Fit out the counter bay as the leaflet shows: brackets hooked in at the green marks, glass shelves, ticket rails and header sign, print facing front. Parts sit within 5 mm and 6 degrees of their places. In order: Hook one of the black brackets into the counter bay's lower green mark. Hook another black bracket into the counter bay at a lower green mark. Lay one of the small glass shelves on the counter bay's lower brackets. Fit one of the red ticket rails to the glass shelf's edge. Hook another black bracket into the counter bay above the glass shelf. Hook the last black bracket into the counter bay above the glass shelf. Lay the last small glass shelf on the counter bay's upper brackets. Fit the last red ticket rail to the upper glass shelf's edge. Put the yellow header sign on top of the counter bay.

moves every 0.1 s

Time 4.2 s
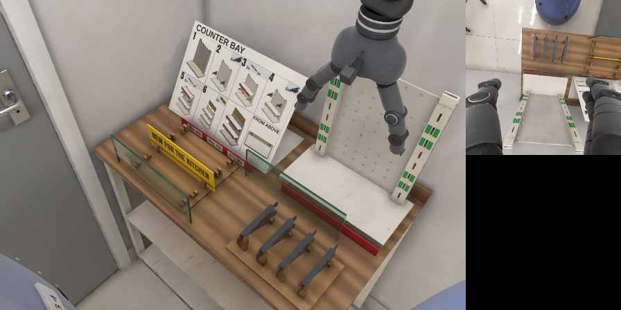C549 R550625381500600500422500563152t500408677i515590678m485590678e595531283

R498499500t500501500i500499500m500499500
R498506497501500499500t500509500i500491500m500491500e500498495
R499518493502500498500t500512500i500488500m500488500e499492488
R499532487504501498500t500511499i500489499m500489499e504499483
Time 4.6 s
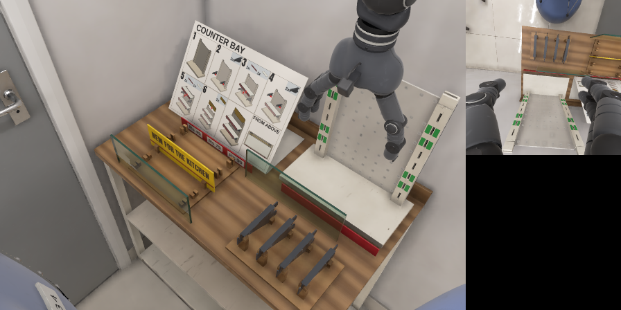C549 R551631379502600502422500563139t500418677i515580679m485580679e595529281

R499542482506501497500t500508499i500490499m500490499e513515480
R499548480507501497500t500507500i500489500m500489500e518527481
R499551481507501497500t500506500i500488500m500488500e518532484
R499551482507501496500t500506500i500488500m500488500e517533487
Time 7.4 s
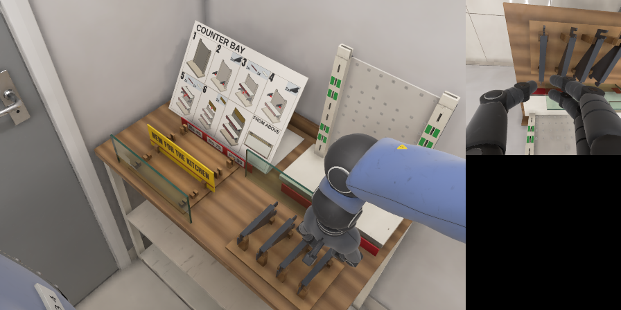C549 R551699359515595526425494566021t500477677i515521678m485521678e611569272

R499530497
R499532497e504524498
R498530498
R496527498
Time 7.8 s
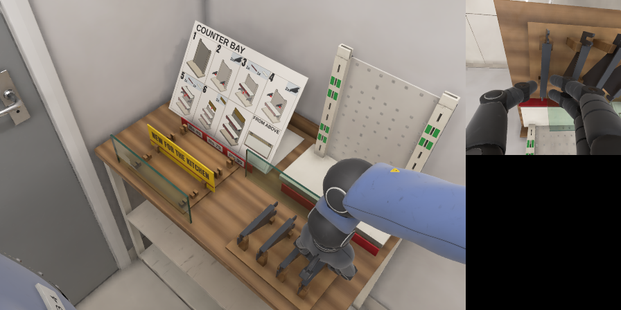C549 R551712358515595526425494566021t500477677i515521678m485521678e612578275

R497522498
R499515500
R499507500
hold
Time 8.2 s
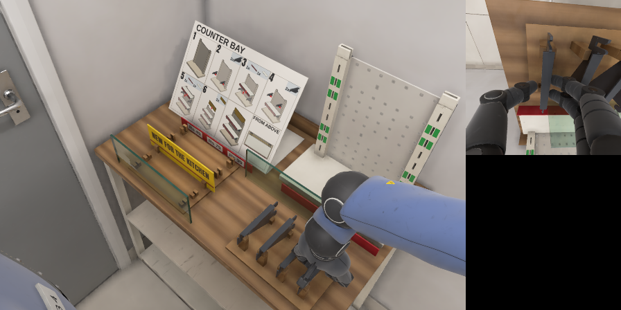C549 R551718358515595526425494566021t500477677i515521678m485521678e612584275

hold
hold
Rt500505500i500495500m500495500
hold
Rt500505500
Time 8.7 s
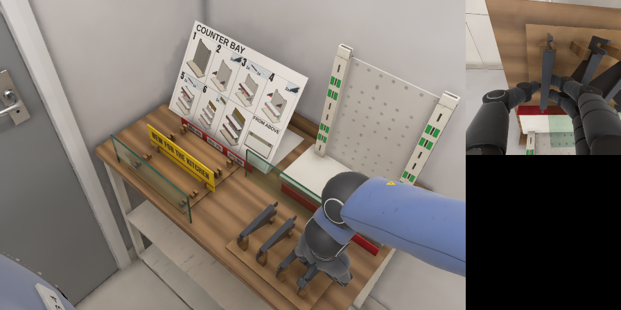C549 R551718358515595526425494566013t500481677i515517678m485517678e612584275

Rt500505500i500495500m500495500
Rt500505500i500495500m500495500
Rt500505500i500495500m500495500
Rt500505500i500495500m500495500
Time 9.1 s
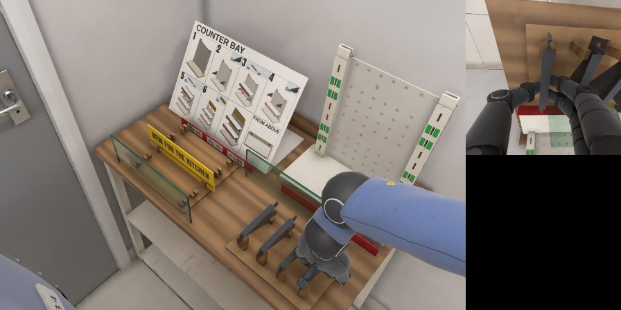C549 R551718358515595526425494566002t500487677i515512678m485512678e612584275

Rt500505500i500495500m500495500
Rt500503499i500498499m500498499
Rt500510495i500492496m500492496
R499493500t500518490i500486493m500486493
R499483500t500520489i500484492m500485492e501489492
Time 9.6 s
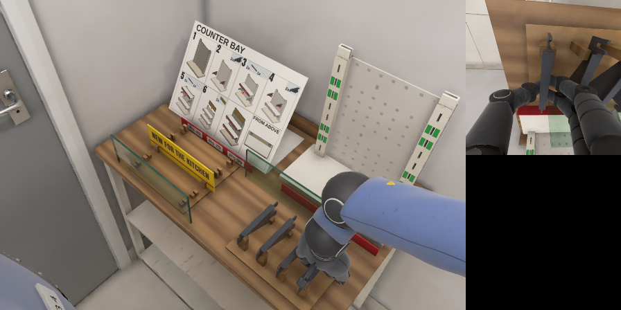C549 R551718358515595526425494566000t500490676i515510678m485510678e612584275

R501472501500500501500i500484493m500484493e500480490
R503465502
R511466507500500500500
R521473516
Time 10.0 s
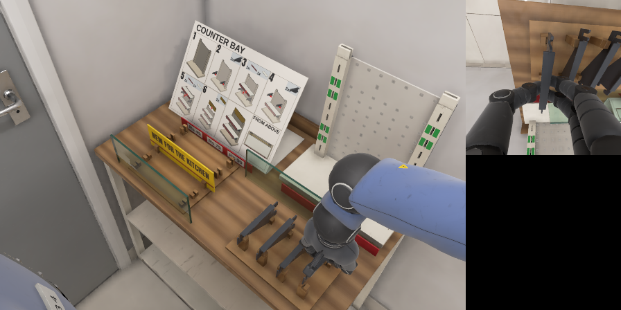C549 R553705359515595526425493566000t500490676i515510678m485510677e612575271

R530481524500499500500e501492487
R536486528e501494489
R539487528501500500500e501495489
R539487527e501496491
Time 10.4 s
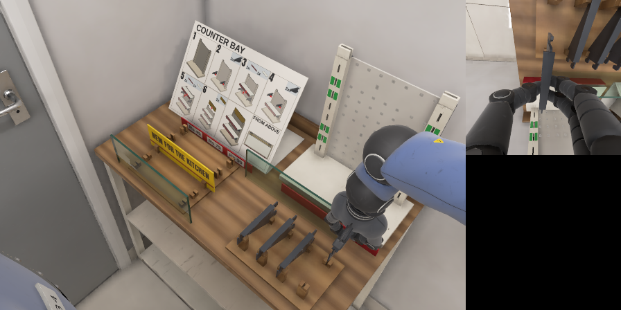C549 R568699370514595527424493565000t500490676i515510678m485510677e612572267

R538487528502500499500e500499497
R536489531e500500502
R534493531e499501508
R533497530e499503511
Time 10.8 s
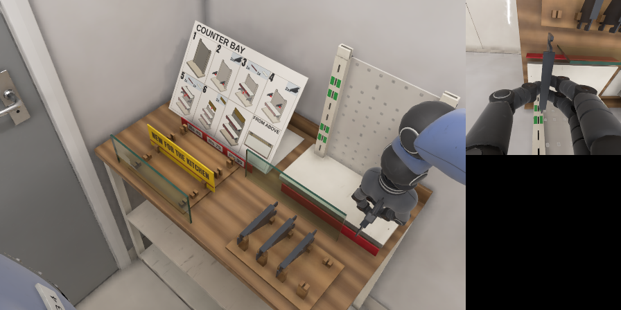C549 R584696384514595528424492565000t500490676i515510678m485510677e612570269

R529502526e499506512
R523506521e499507512
R516509515
R511507511
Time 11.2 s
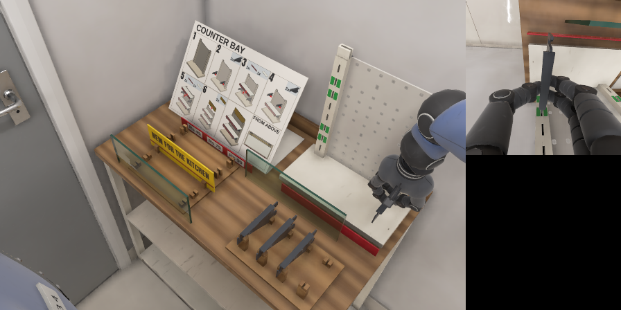C549 R594699393514595528424492565000t500490676i515510678m485510677e611572274

R505504507
R501500503
hold
hold
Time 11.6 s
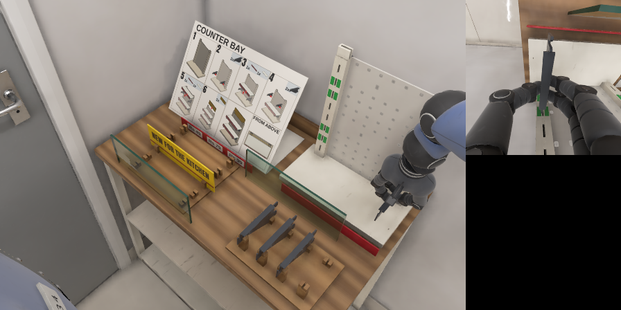C549 R596700395514595528424492565000t500490676i515510678m485510677e611574276

hold
hold
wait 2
R498498499500499500500
hold
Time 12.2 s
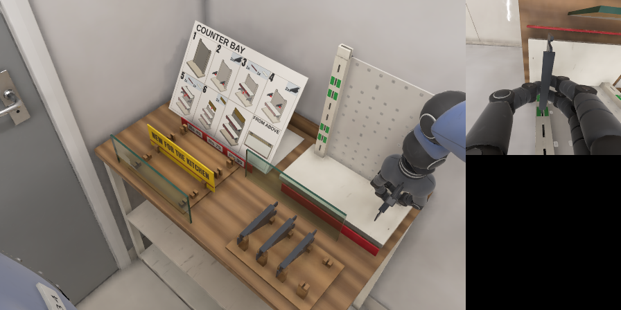C549 R596700395514595528424492564000t500490676i515510678m485510677e611574275

hold
R499498500
hold
R499499502
R498500503499501499500
R499500504498501498500
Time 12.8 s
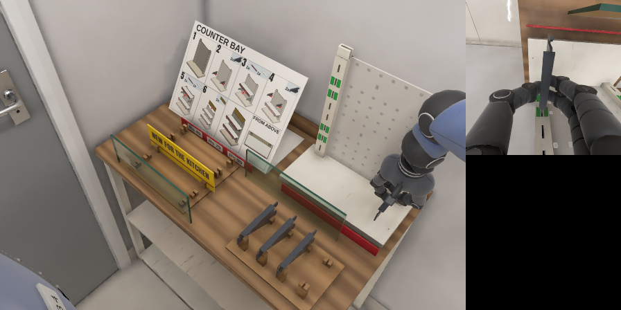C549 R596701396515595527424493565000t500490676i515510678m485510677e611574277

R500499505
R501498505
R502497504
R502497504
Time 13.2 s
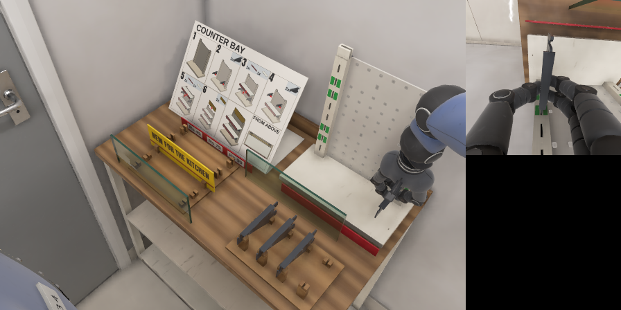C549 R597701398516595527424494565000t500490676i515510678m485510677e610574279

R502498504
R502498504
R503498504
R502498504
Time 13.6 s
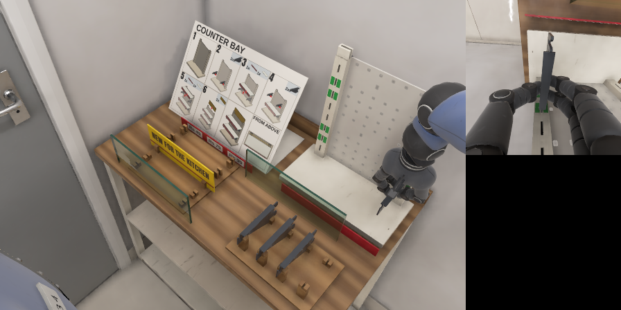C549 R599701400516595527424494565000t500490676i515510678m485510677e610574281

R502499504
R501500503
R499501501
R499502501e500502502
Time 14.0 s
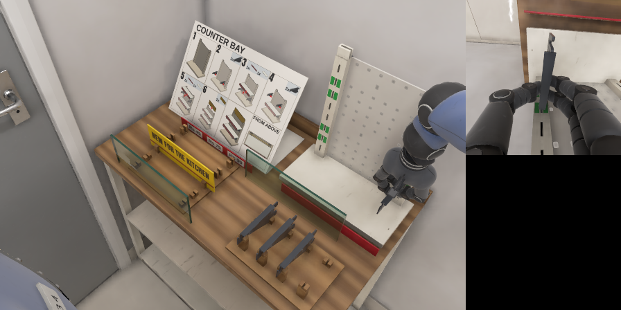C549 R599702401516595527424494565000t500490676i515510678m485509677e609575282

R499503501e500503503
R499504500e500505503
R499504500e500505502
R499503500
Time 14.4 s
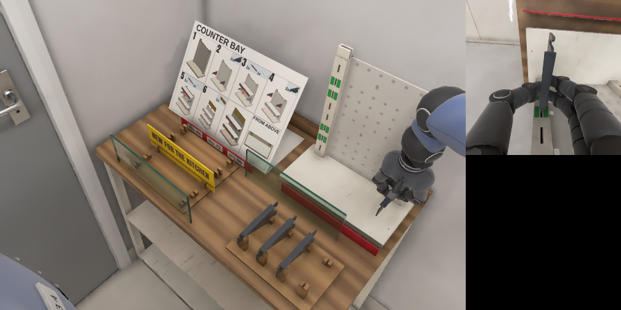C549 R599704401516595526424495565000t500490676i515510678m485509677e609575283

R499501500
hold
hold
R499498500
hold
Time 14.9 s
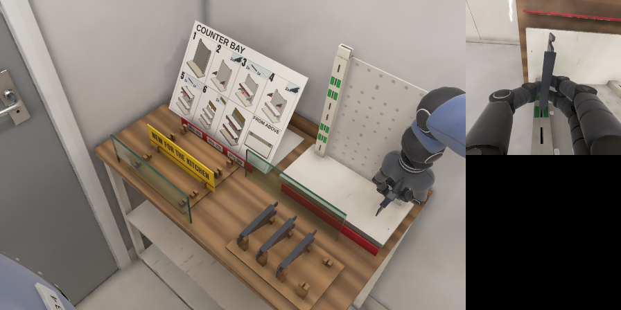C549 R599704401516595527424494565000t500490676i515510678m485510677e609575283

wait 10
Rt500515493i500486494m500487494
Rt500506498i500495498m500495498
Rt500499500i500501500m500501500
Rt500498500i500502500m500502500
Rt500497500i500503500m500503500
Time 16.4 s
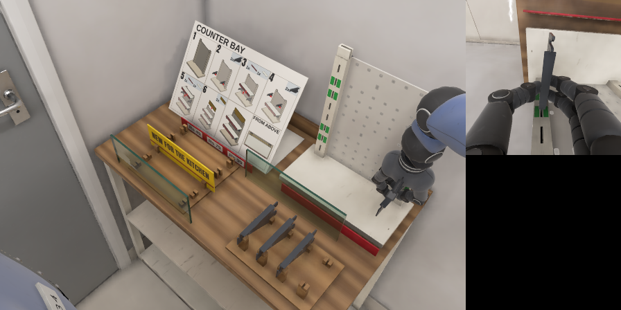C549 R599704401516595527424494565002t500488676i515512678m485512678e609575282

Rt500496500i500504500m500504500
Rt500490500i500509500m500509500
hold
hold
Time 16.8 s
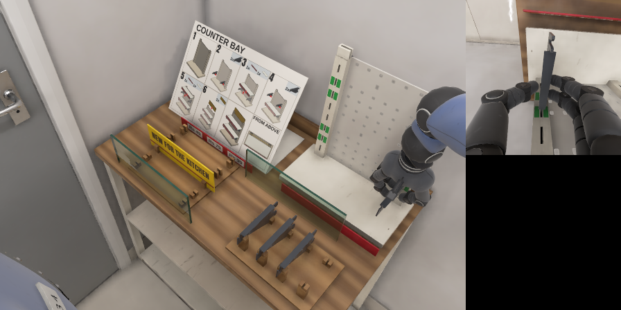C549 R599704401516595527424494565019t500479676i515520678m485519678e609575282

hold
R498497499
R497488499
R496477498
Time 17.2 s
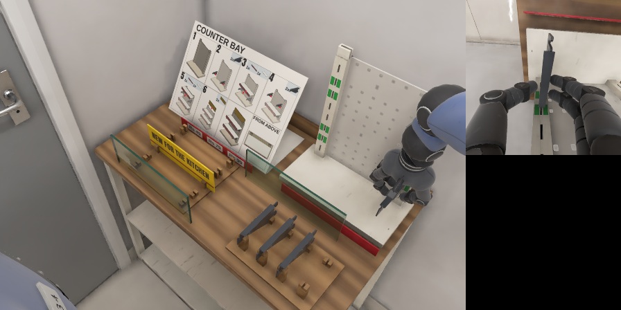C549 R599701400516595527424494565021t500477676i515521678m485521678e609574282

R490466495
R483461491e499480490
R475458488e498477490
R469459485e497477491
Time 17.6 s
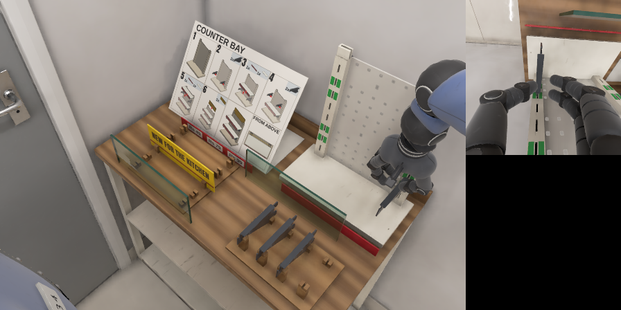C549 R591685396516595527424494565021t500477676i515521678m485521678e609566277

R463469482e498482491
R459481479e498489495
R456498478e499497500
R455511479499500501500
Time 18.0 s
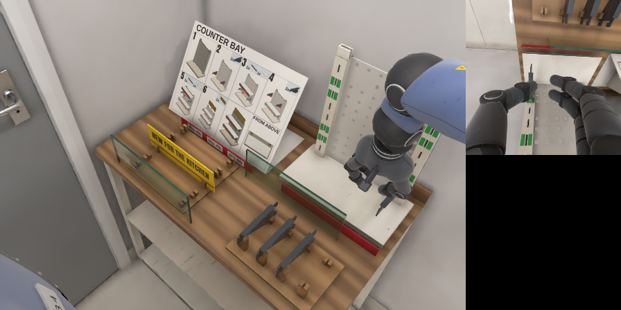C549 R575680387516595527424494565021t500477676i515521678m485521678e608560275

R454519480
R454522479
R453522478e499510515
R453521477499500501500
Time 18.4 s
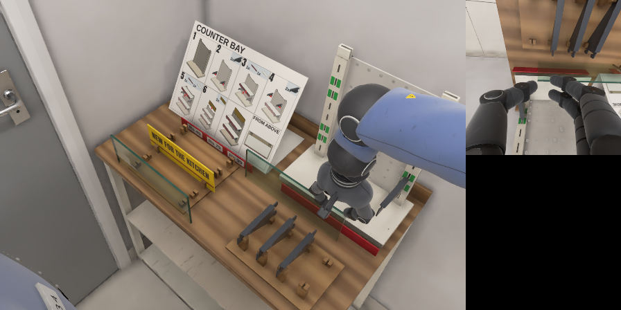C549 R556690378516595527424494565021t500477676i515521678m485521678e608564280

R455520478
R460521479
R470522485e497515518
R480523490
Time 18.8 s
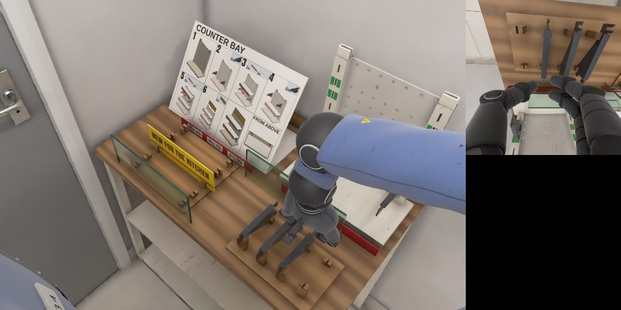C549 R543698370515595526424494565021t500477676i515521678m485521678e606569289

R489520495
R495515497500501500500
R498507499
R499501500500500500500
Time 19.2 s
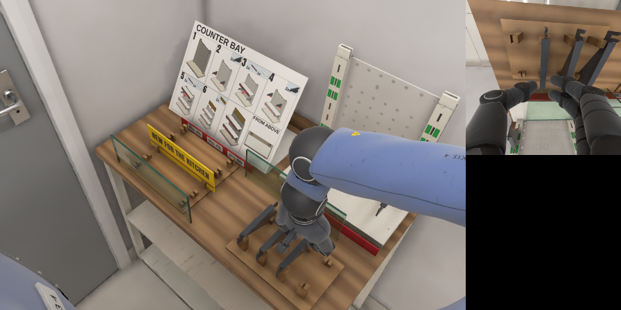C549 R540705369515595526425494566021t500477676i515521678m485521678e606574292

hold
hold
R499509499
R499519499
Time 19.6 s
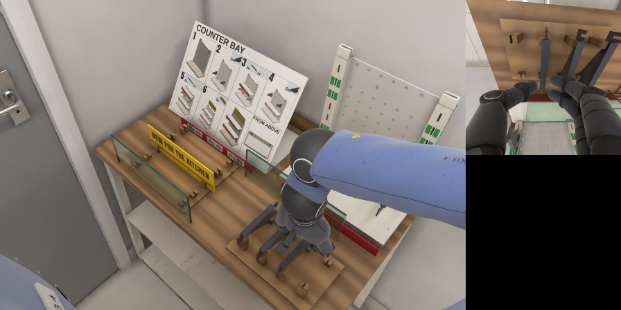C549 R540707368515595526425494566021t500477676i515521678m485521678e606575292

R499524499e502520501
R499523501e501517502
R498519500
R498513499
